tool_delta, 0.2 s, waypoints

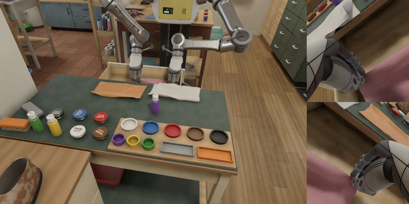R -86 631 998, 3 100 -1, -17 0 -99, 0, tips 18 46 133, 25 60 135, 7 60 134, -11 57 132. L 110 632 969, 0 100 0, 17 0 99, 0, tips 18 -45 133, 25 -61 135, 6 -61 135, -11 -57 132. Base. Camera 1376, 0 63 78, 100 0 0

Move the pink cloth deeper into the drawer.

R500500499500500500501t500506498i499495498m500498499r500500500 L500500499500499500500t500494498i499503498m500502499r500501500 B500501500
